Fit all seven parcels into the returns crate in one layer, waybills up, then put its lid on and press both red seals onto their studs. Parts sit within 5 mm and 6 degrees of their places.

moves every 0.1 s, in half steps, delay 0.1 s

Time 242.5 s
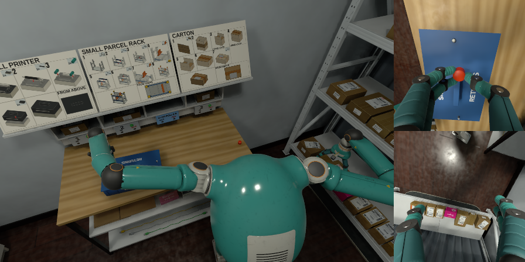C547 R676749410500600500442500582126t500425646i512574647m488574647e686694336 L375731408500600498478502598012t500517644i512486646m488490646e417661349

L454514475
L463516479
L472514485
L480512488
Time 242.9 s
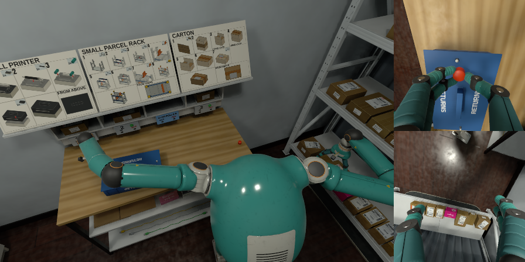C547 R676749410500600500442500582126t500425646i512574647m488574647e686694336 L365733403500600498478502598012t500517644i512486646m488490646e416662352

hold
L496502497
hold
hold
hold
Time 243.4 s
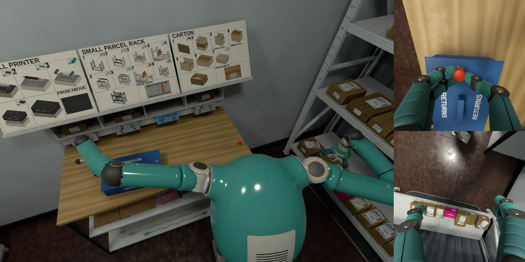C547 R676749410500600500442500582126t500425646i512574647m488574647e686694336 L362735402500600498478502598012t500517644i512486646m488490646e416663353

L502502500
L502504500
L502506498
L502508498t500483493i500516493m500512495
L502510498
